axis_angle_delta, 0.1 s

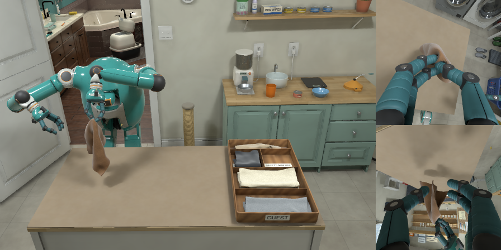R 486 -176 1019, 20 68 -71, -97 25 -2, 33, tips 0 -26 145, 12 24 146, -12 25 147. L 562 51 1111, 59 -4 -81, 20 -96 19, 0, tips 0 3 141, 12 -10 147, -12 -2 143. Base. Camera 2015 549 1878, -87 -3 -48, -2 100 -3

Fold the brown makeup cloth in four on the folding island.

right position: 0.0 0.1 1.3; rotation: -0.09 1.00 0.02 0.3; gripper: 3.3; thumb: 0.0 0.0 0.0; index: 0.0 -0.1 0.0; middle: 0.0 0.0 0.0
left position: 0.0 0.0 1.3; rotation: -0.63 0.75 -0.19 0.4; thumb: 0.0 -1.4 -0.8; index: 0.0 1.9 -0.9; middle: 0.0 1.0 -0.5
base: 0.0 0.0 0.0
